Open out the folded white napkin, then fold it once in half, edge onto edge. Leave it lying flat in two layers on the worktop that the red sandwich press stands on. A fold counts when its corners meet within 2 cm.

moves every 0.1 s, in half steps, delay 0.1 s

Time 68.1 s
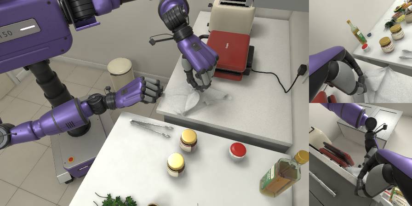C551 R493712434584553512552415508000t529570696i533590698m512579610r482575598l461573589e303703376 L538689421510598486440517578000t529431696i532408697m512421610r482425598l461427589e503636583

hold
hold
hold
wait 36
R495476503 L510488501494500494500
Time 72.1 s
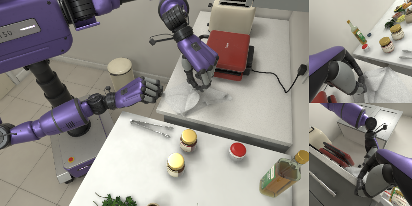C551 R493712434584553512552415508000t529570696i533590698m512579610r482575598l461573589e303703376 L538689421510598486440517578000t529431696i532408697m512421610r482425598l461427589e503636583

R493456504500498500500 L522480500489500491500
R493446504500496500500 L527476504485500488500e499510498
R495448503e511450463 L526476502483500490500e498510501
R494448502498496501500e511450463 L527476501483500490500
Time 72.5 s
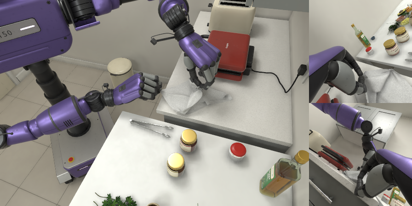C551 R492703434584552513552415508000t529570696i533590698m512579610r482575598l461573589e305694370 L544684420518596477441529576000t529432696i532408697m512421610r482425598l461427589e500640587

R493452504e509458470 L523480502486500490500
R497466502500496500500e503478486 L516484502490500492500
Re501496497
hold
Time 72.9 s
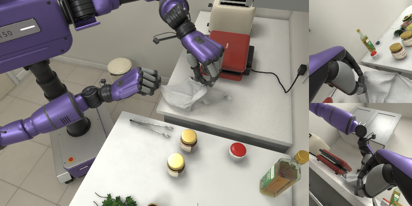C551 R492697435583553514552415509000t529570696i533590698m512579610r482575598l461573589e306687365 L548681419522593471443537574000t529432696i532408697m512421610r482425598l461427589e498642590

hold
hold
hold
L499496503
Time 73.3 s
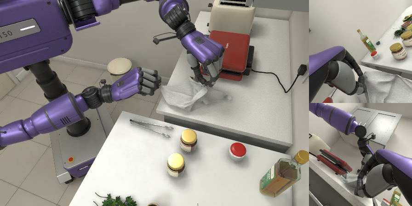C551 R492697435584553515552415509000t529570696i533590698m512579610r482575598l461573589e306687365 L548681419522593471443537573000t529432696i532408697m512421610r482425598l461427589e498642590

hold
L499496503
hold
hold
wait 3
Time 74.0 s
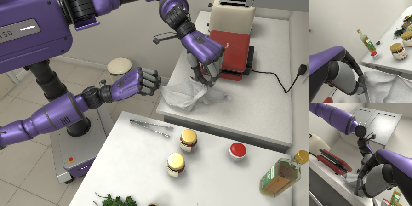C551 R492697435584553515552415509000t529570696i533590698m512579610r482575598l461573589e306687365 L548681419522593471443537573000t529432696i532408697m512421610r482425598l461427589e498642590

hold
hold
hold
hold
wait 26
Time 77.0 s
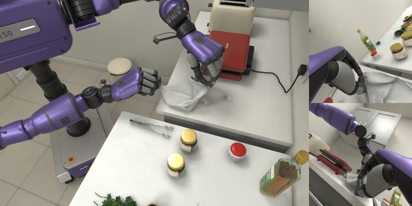C551 R492697435584553515552415509000t529570696i533590698m512579610r482575598l461573589e306687365 L548681419522593471443537573000t529432696i532408697m512421610r482425598l461427589e498642590

hold
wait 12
R500460507500498500500 L525466505488500489500
R502424511500496500500 L552434506475500481500
R503406515498494501500 L563420508468500478500e491518508
